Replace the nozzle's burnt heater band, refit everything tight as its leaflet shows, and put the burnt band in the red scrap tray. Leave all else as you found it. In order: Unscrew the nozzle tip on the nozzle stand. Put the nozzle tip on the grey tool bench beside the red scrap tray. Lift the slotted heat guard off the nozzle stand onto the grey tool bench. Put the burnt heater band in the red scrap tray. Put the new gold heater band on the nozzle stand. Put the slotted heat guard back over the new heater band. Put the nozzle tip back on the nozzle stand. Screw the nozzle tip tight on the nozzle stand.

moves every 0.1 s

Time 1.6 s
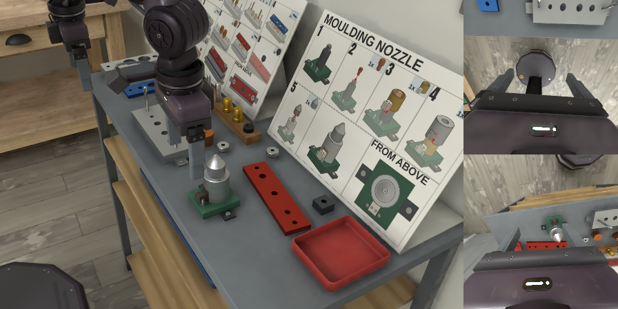C537 R482611393500600500457500590088e424511352 L420614467500600500543500410110e383520527

hold
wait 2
R498498500
R497497499
hold
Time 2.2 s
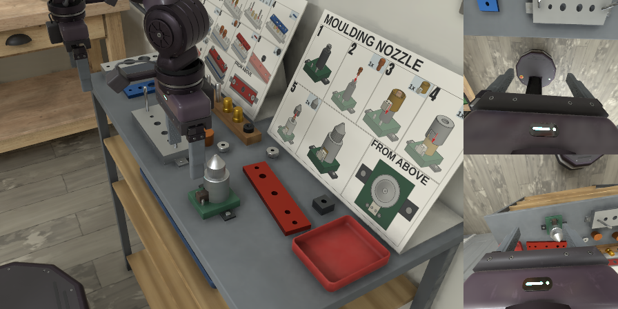C537 R482610393500600500457500590088e424511352 L420614467500600500543500410110e383520527

hold
hold
R500500504500500500495
R501502509500500500490
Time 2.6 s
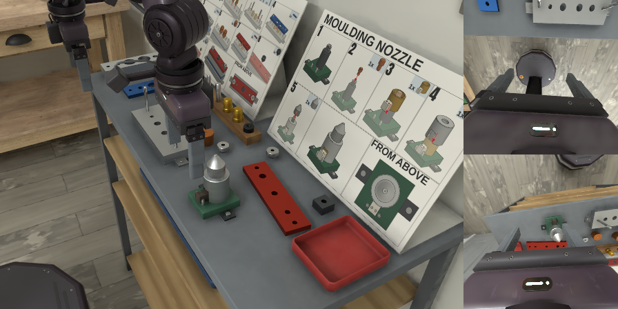C537 R482610393500600500457500590088e424511353 L420614467500600500543500410110e383520527

R504504514
R507505519500500500485
R508506523
R508507525500499500481
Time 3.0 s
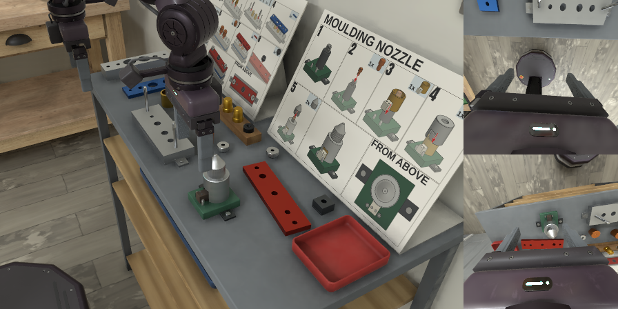C537 R485613401500600500457500590087e429511360 L420614467500600500543500410110e383520527

R508507525
R507506521500500499491e514510518
R505504515
R502502509
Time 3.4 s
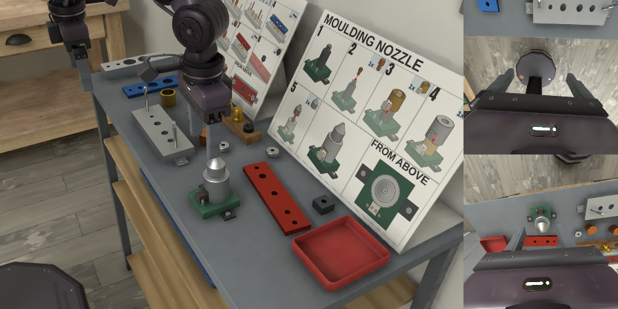C537 R489616411500600500457500590063e434514367 L420614467500600500543500410110e383521527

R500500505
hold
hold
hold
R500501500500499500503
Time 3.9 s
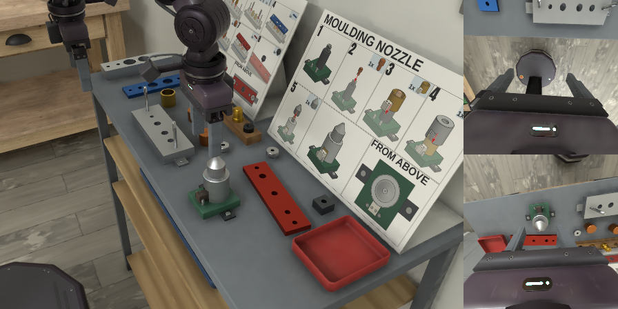C537 R489616412500600500457500590063e435514368 L420614467500600500543500410110e383521527

R501504501500499500495
R503508502500498500500
R505511503500498500493
R505514502500497500500
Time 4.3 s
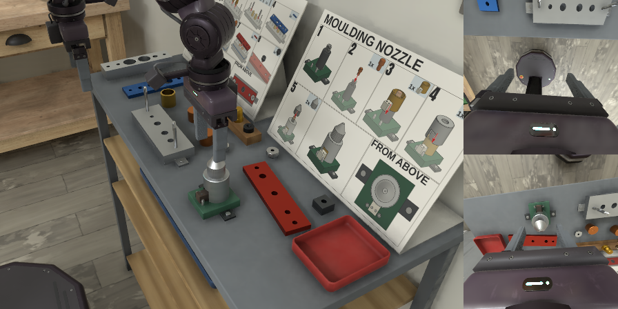C537 R491620412500600500454500589063e436516370 L420614467500600500543500410110e383521527

R505515502500497499490
R504517502500498499500
R502517501
R499516500
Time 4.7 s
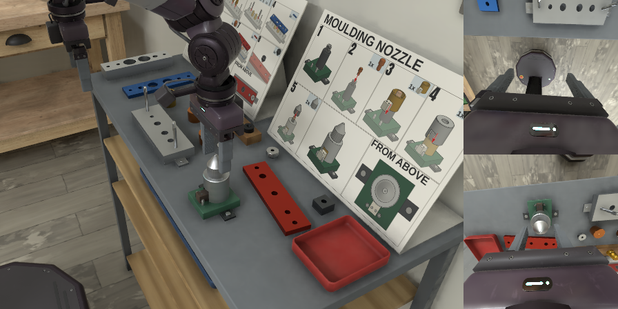C537 R493628413500600500451500587053e439520373 L420614467500600500543500410110e383521527

R498514501500500500495
R499509501
R499505500
R498502500
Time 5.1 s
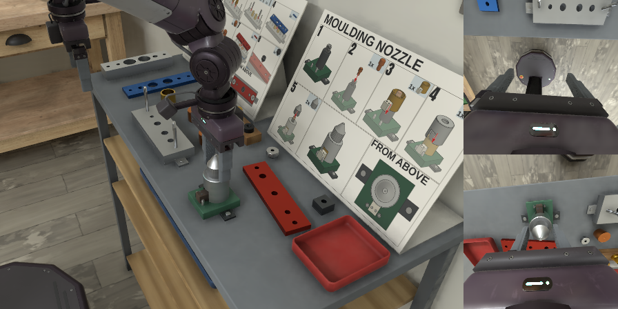C537 R493633413500600500451500587048e441523374 L420614467500600500543500410110e383521527

R498500500
hold
hold
R499499500500500500493
hold
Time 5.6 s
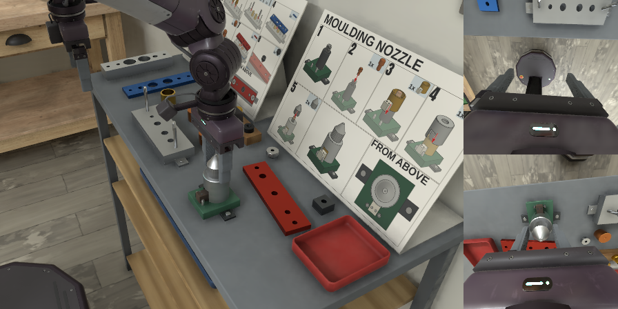C537 R494633413500600500451500587048e441523374 L420614467500600500543500410110e383521527

hold
R498499501500500499504
R498499501500500499493
hold
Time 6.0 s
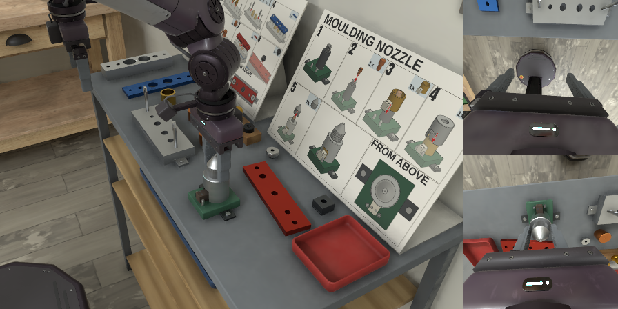C537 R493634413501600500451500587041e441523374 L420614467500600500543500410110e383521527

hold
R499498500500500500504
R499498500500500500493
R498499500
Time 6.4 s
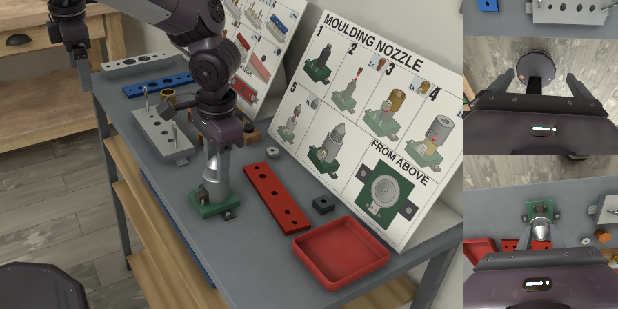C537 R494633413501600500451500587035e440523374 L420614467500600500543500410110e383521527

hold
R498499500500500500504
hold
R499499500500500500504
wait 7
R498499500
hold
hold
hold
hold
hold
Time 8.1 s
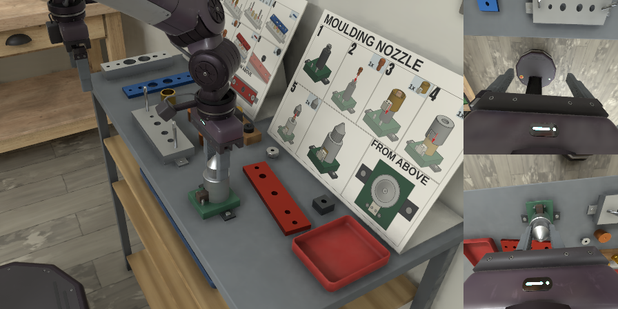C537 R493633413501600500451500587034e440523374 L420614467500600500543500410110e383521527

hold
hold
R498499500500496500500
R498499500500490500500
R498499500500486500500
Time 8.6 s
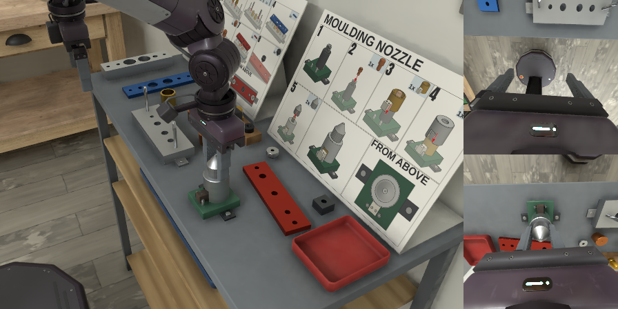C537 R493633413501600500446500584034e440522374 L420614467500600500543500410110e383521527

R499499501500485500500
R499499501500484500500
R499499500500484500500
R499499500500485500500
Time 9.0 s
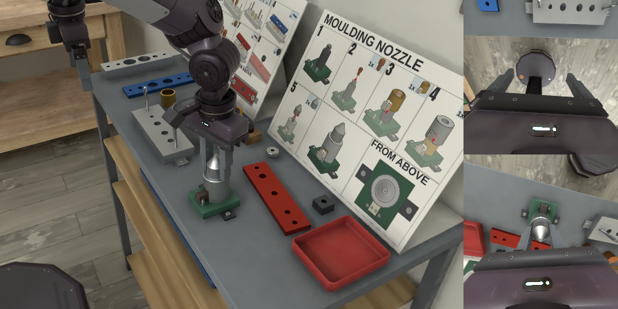C537 R493633413500600500425500566034e440521375 L420614467500600500543500410110e383521527

R499499500500486500500
R499499500500485500500
R499498500500485500500
R499498500500485500500
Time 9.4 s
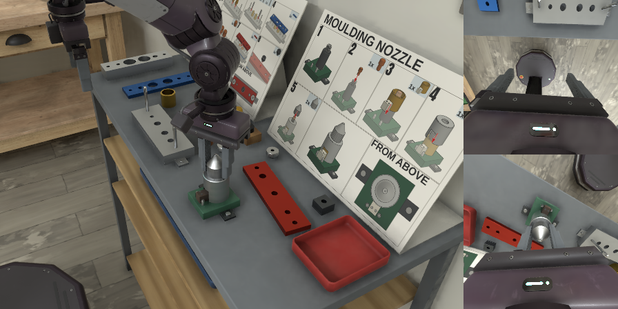C537 R493633413500600501413500550034e440520377 L420614467500600500543500410110e383521527

R499498500500485500500
R498498500500486500500
R498498501500486500500
R498498501500485500500
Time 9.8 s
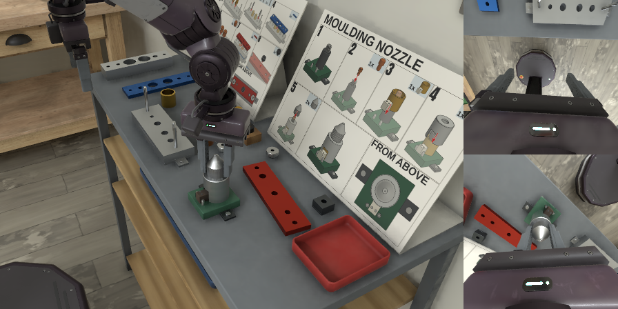C537 R493633413500600501404500526034e439518378 L420614467500600500543500410110e384521527

R498498500500485500500
R498498500500485500500
R498498500500485500500
R499498500500489500500
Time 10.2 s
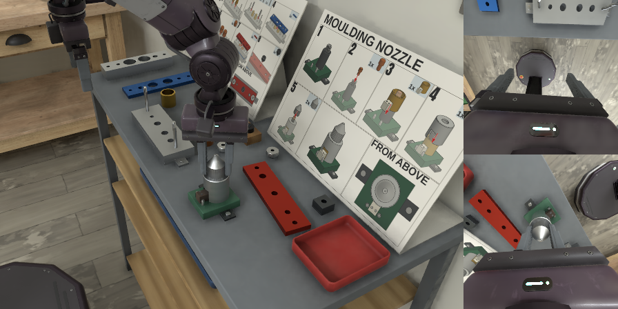C537 R493633413500600501400500506034e439517379 L420614467500600500543500410110e383521527

R499498500500495500500
hold
hold
R499498500500492500500
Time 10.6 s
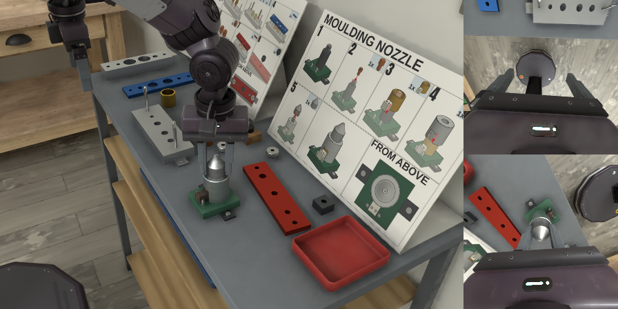C537 R493633413500600501400500500034e439517379 L420614467500600500543500410110e383520527

R498498500500476500500
R498498500500466500500
R498498500500464500500
R498498500500464500500
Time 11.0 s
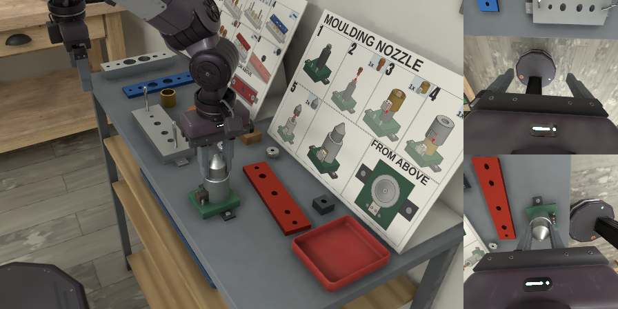C537 R493633413500600501413500451034e439517379 L420614467500600500543500410110e383521527

R498498500500463499500
R498498500500463499500
R499498500500464500500
R499498500500464500500
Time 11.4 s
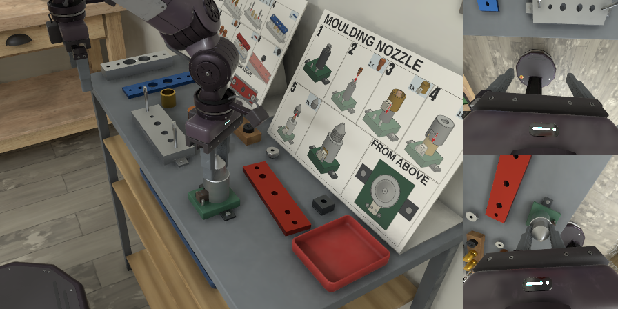C537 R493633413499600500453500412034e439517379 L420614467500600500543500410110e383521527

R499498500500463499500
R499498500500463499500
R499498500500464500500
R499498500500464500500
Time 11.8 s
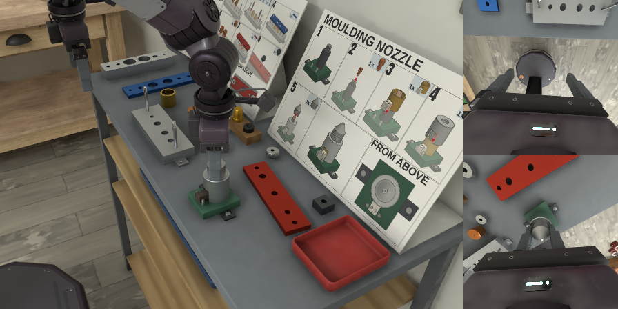C537 R493633413499600500508500400034e439517379 L420614467500600500543500410110e383521527

R498498500500463499500
R498498500500463500500
R498498500500463500500
R498498500500464500500
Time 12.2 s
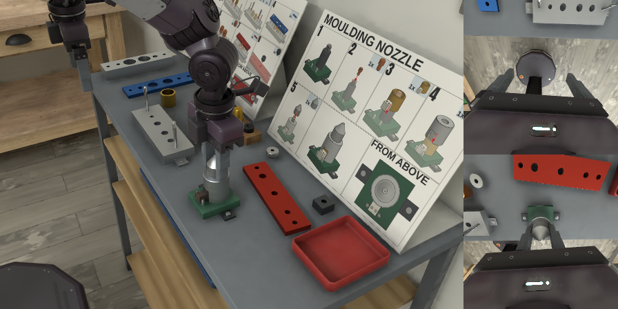C537 R493633413500600500555500416034e439517379 L420614467500600500543500410110e383521527

R498498501500464500500
R498498501500463500500
R498498501500463500500
R498498501500463500500
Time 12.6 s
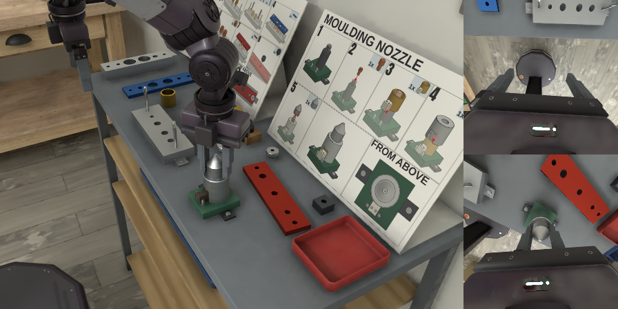C537 R493633412500600500594500465034e439517379 L420614467500600500543500410110e383521527

R498498501500464500500
R498498501500464500500
R499498501500463500500
R499498501500463500500
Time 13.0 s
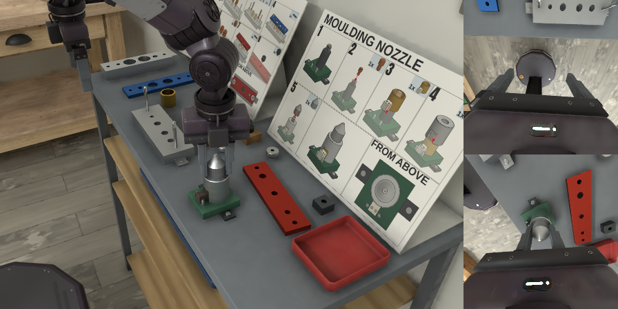C537 R493633412500600500598500521034e439517379 L420614467500600500543500410110e383521527

R499498501500463500500
R499498501500464500500
R499498500500472500500
R498498500500487500500
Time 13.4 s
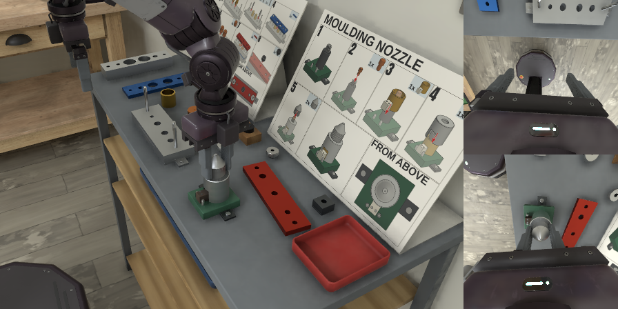C537 R493633413500600500579500561034e439517379 L420614467500600500543500410110e383521527

hold
hold
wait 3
Re502506498
Re502503503
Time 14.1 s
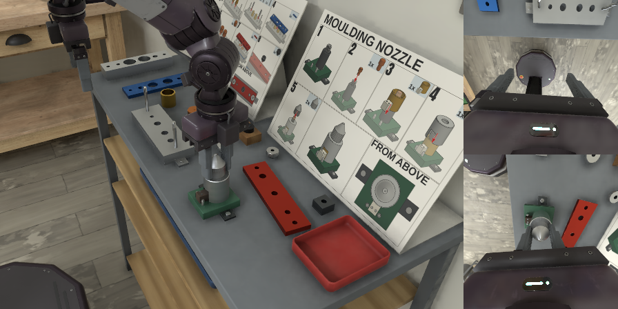C537 R493633413500600500578500563034e439518378 L420614467500600500543500410110e383521527

hold
hold
hold
hold
hold
hold
hold
R498499500
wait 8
R498499500500500500518
hold
hold
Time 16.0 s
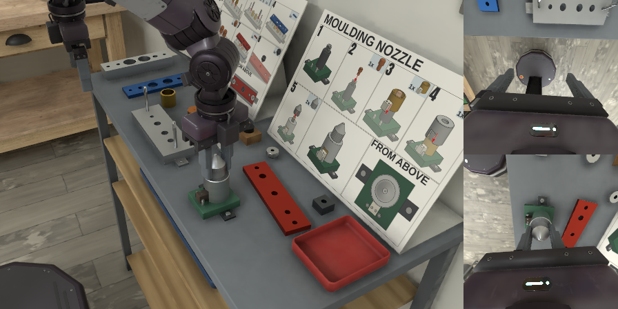C537 R493633413500600500578500563034e439517379 L420614467500600500543500410110e383521527

hold
hold
hold
hold
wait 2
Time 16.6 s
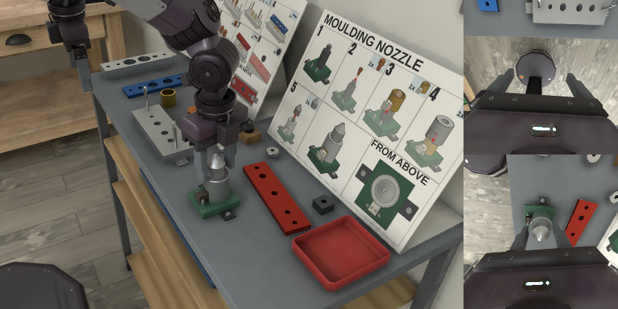C537 R493633412500600500578500563052e439517379 L420614467500600500543500410110e383521527

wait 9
R499498501
Re502505499
hold
hold
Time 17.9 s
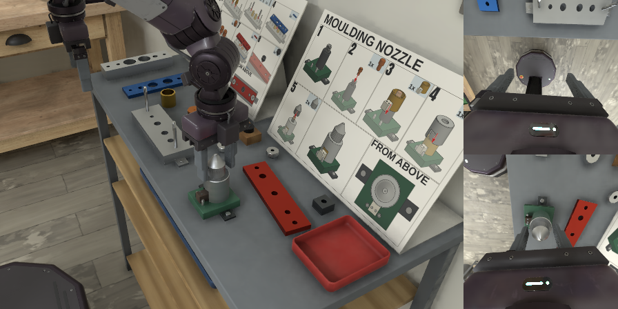C537 R493633413500600500578500563052e439518378 L420614467500600500543500410110e383521527

Re502505499
R498498500
hold
hold
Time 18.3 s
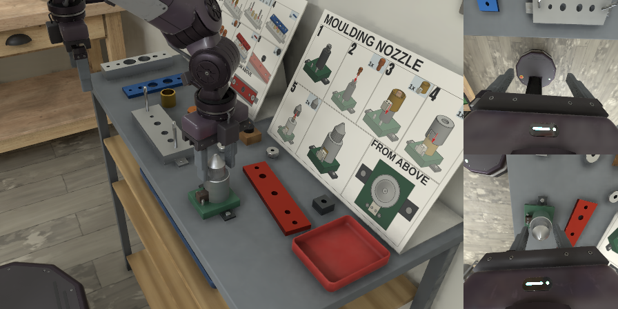C537 R493633412500600500578500563052e439519377 L420614467500600500543500410110e383521527

hold
R499499501500507500500
R499499501500519500500
R498499501500527500500
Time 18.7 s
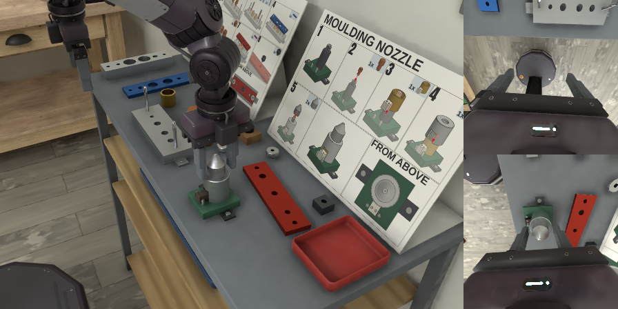C537 R493633413500600500586500552052e440519377 L420614467500600500543500410110e383521527

R498499500500530500500
R499499500500530500500
R499499501500530500500
R498499500500530500500
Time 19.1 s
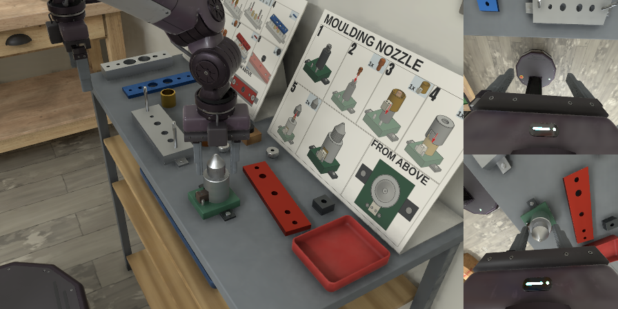C537 R493633413500600500600500508052e440522374 L420614467500600500543500410110e383521527

R498499500500530499500
R498499501499529499500
R498499500499529500500
R499499500500530500500
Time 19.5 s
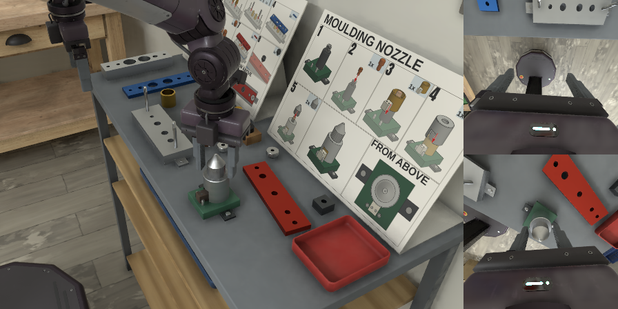C537 R493633413500600499590500457052e441524372 L420614467500600500543500410110e383521527

R499499500500530500500
R498499501500530500500
R498499501500529500500
R498499500500529500500
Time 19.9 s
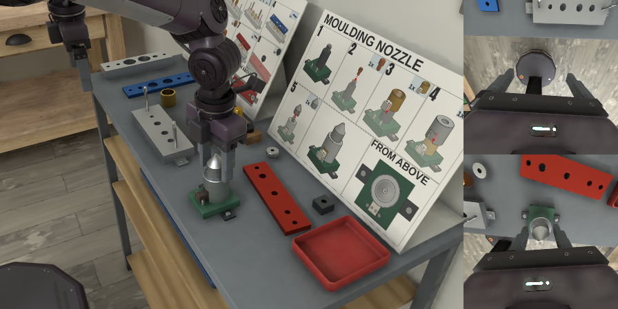C537 R493633413499600500561500421052e441527370 L420614467500600500543500410110e383521527

R499498501500530500500
R499498501500530500500
R498499500500530500500
R498499500500530499500
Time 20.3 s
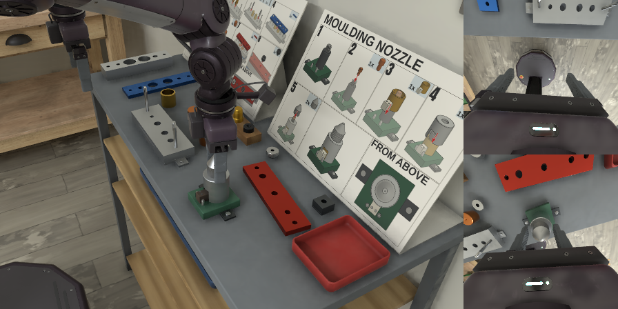C537 R493633413499600500519500402052e441529369 L420614467500600500543500410110e383521527

R498499500500529499500
R498499501500529500500
R498499500500530500500
R499499500500530500500
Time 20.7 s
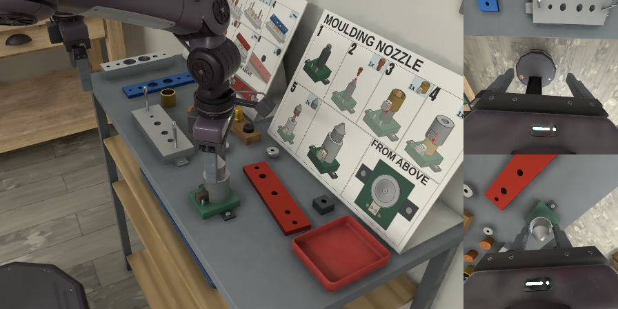C537 R493633413500600500473500404052e441531367 L420614467500600500543500410110e383521527

R498499500500529500500
R498499500500529500500
R498499501500530500500
R499499501500530500500
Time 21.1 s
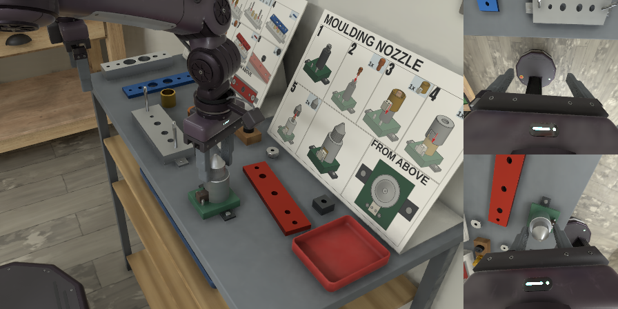C537 R493633413500600501433500426052e442533366 L420614467500600500543500410110e383521527

R499499501500523500500
R499499500500510500500
R499499500500502500500
hold
hold
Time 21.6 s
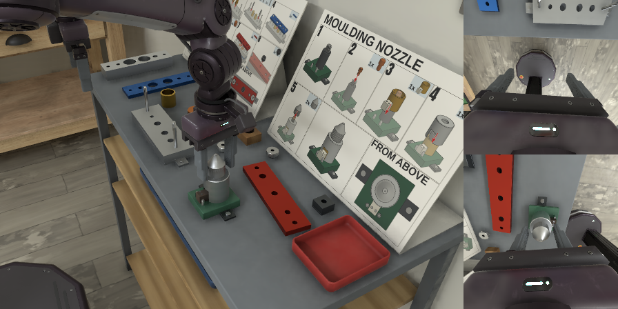C537 R493633413500600501422500437052e442533367 L420614467500600500543500410110e383521527

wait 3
R498498500500500500493
hold
hold
R499499500500500500504
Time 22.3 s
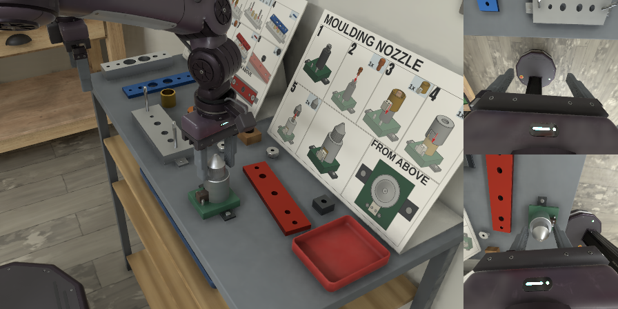C537 R493633413500600501422500437052e442533367 L420614467500600500543500410110e383521527

hold
hold
hold
R498499501500500499493
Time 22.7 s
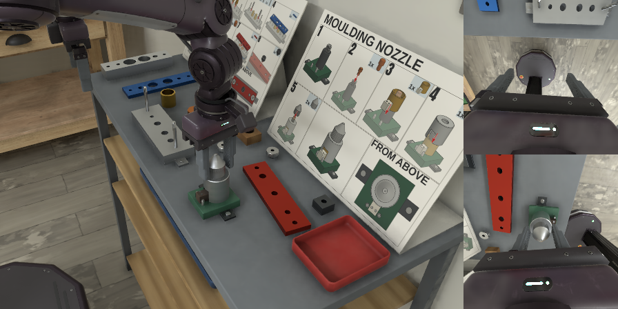C537 R493633413500600501422500437046e442533367 L420614467500600500543500410110e383521527

hold
hold
R498499500500500500504
R498499500500500500493
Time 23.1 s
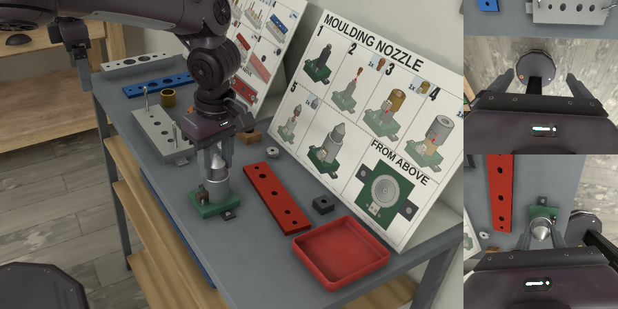C537 R493633413500600501422501437038e441533366 L420614467500600500543500410110e383521527

hold
R499499500
hold
hold
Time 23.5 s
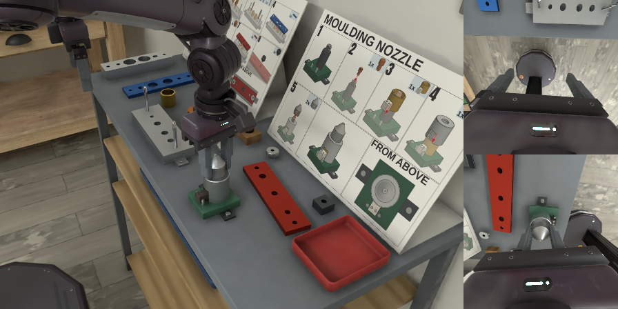C537 R493633413500600501422501437034e441533366 L420614467500600500543500410110e383521527

R498499501500500500493
hold
hold
hold
hold
hold
R498499500
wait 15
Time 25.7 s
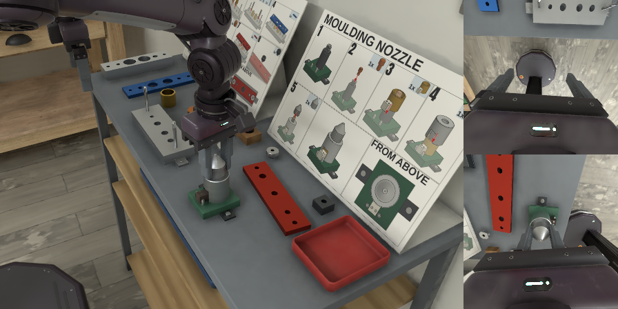C537 R493633413500600501422501437034e441533366 L420614467500600500543500410110e383521527

R499499500500493500500
R499499500500481500500
R499499500499473500500
R499499500499470500500
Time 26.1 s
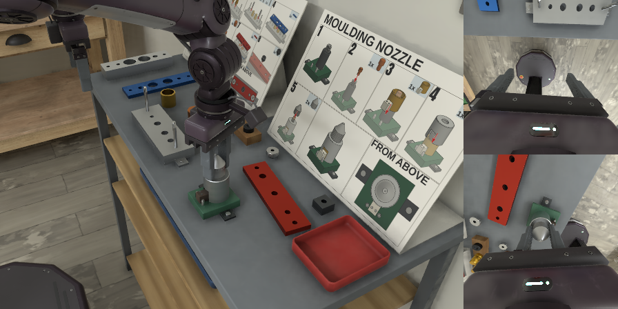C537 R493633413500600501446500416034e441531368 L420614467500600500543500410110e383521527

R499499501500470500500
R499499500500470500500
R499499501500470499500
R498499501500471499500
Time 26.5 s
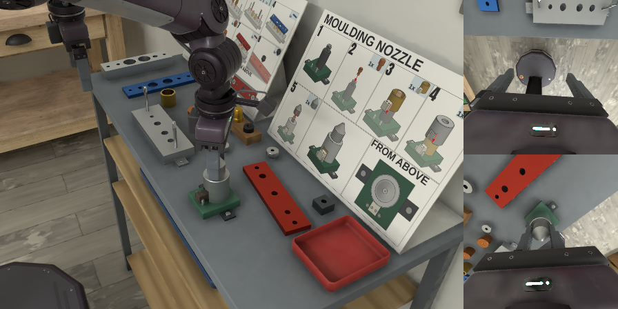C537 R493633413499600500489500401034e441528370 L420614467500600500543500410110e383521527

R498499501500470499500
R498499501500470499500
R499499501500470500500
R499498501500470500500
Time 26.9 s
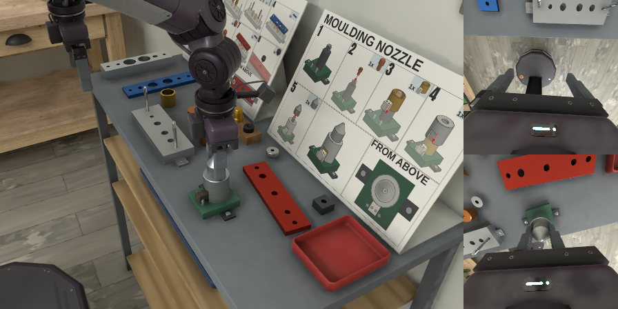C537 R493633413499600500535500406034e441524372 L420614467500600500543500410110e383521527

R499498500500477500500
R499498500500490500500
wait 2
R498499500500500500500
R498498500
hold
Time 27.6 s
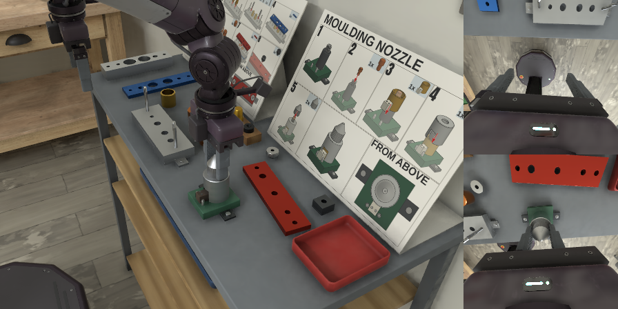C537 R493633413499600500549500413034e440523373 L420614467500600500543500410110e383521527

hold
R499497500
R498499500
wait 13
R498499500501500500500
hold
hold
R498499500501500500518
hold
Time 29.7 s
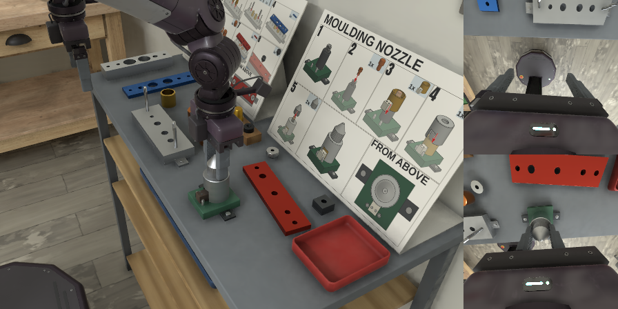C537 R493633413499600500549500413034e440523373 L420614467500600500543500410110e383521527

hold
hold
R499498501
hold
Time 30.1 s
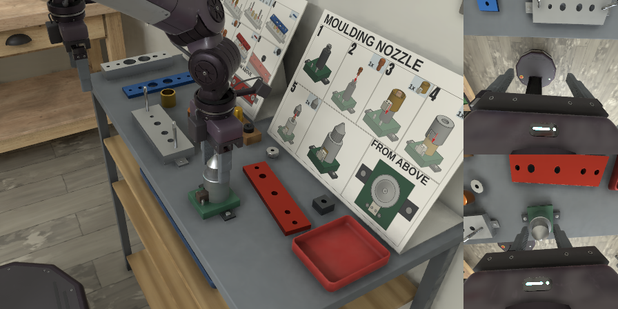C537 R493633413499600501549501413052e440523373 L420614467500600500543500410110e383521527

hold
hold
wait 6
R499499500500500500494
hold
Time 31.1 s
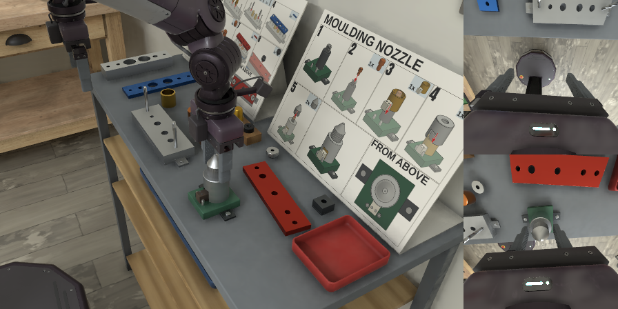C537 R493633413499600501549501413051e440523373 L420614467500600500543500410110e383521527

hold
R498499501500500499494
hold
R498499500500500500494
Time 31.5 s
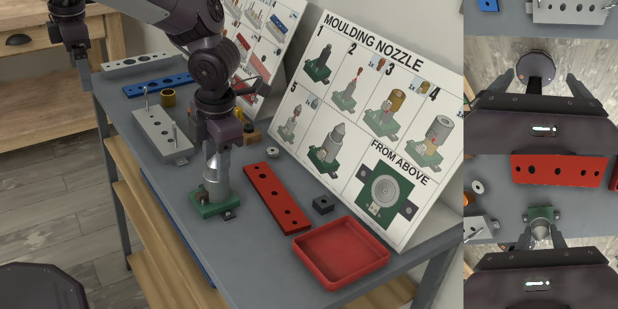C537 R493633413500600501549501413034e440523373 L420614467500600500543500410110e383521527

hold
R498499500500500500494
hold
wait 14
R499499500500498500500
